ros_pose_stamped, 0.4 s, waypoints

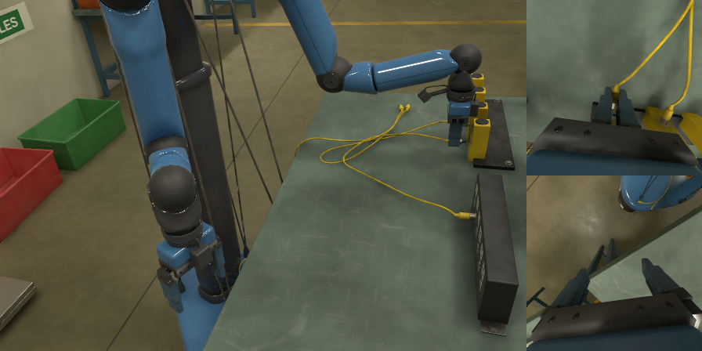R 338 -384 890, 0 0 -100, 0 100 0, 94. L 484 402 857, 0 0 -100, -40 91 0, 13. Base. Camera 885 -717 1530, -59 58 -55, 74 66 -10
right_pose: {position: {x: 0.3377, y: -0.3835, z: 0.8898}, orientation: {x: 0.000, y: -1.000, z: 0.000, w: 0.000}}
right_gripper: {position: 0.0940}
left_pose: {position: {x: 0.4840, y: 0.4015, z: 0.8571}, orientation: {x: -0.207, y: 0.978, z: 0.000, w: 0.002}}
left_gripper: {position: 0.0134}
base: {forward: 0.0000, left: 0.0000, turn_left: 0.000}

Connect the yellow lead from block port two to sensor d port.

right_pose: {position: {x: 0.3379, y: -0.3834, z: 0.8897}, orientation: {x: 0.000, y: -1.000, z: 0.000, w: 0.000}}
left_pose: {position: {x: 0.4919, y: 0.4138, z: 0.8552}, orientation: {x: -0.207, y: 0.978, z: 0.000, w: 0.002}}
left_gripper: {position: 0.0003}
base: {forward: -0.0001, left: 0.0000, turn_left: 0.000}
